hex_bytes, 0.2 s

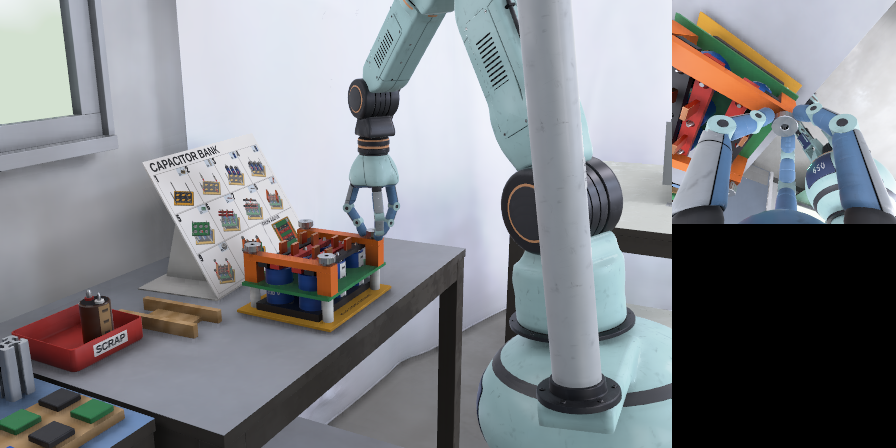R 64 365 1291, -1 100 0, 91 0 -42, 28, tips 0 -21 146, 21 8 147, -16 15 146. Base. Camera 493, -1 26 97, 100 2 0

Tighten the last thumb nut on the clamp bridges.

800800800800800800B988007AC8028408348067AD812803800800800
